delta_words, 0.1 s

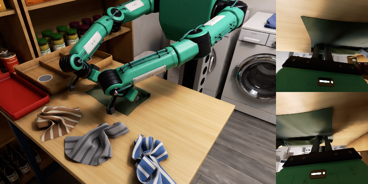R -163 532 825, 52 73 44, -74 12 66, 18. L -22 532 708, 37 73 57, -79 -8 60, 18. Base. Camera 551, 0 58 81, 100 1 0

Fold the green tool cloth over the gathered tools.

R left 3 away 2 tipaway 0 open 6 L right 1 near 3 tipaway 0 open 6
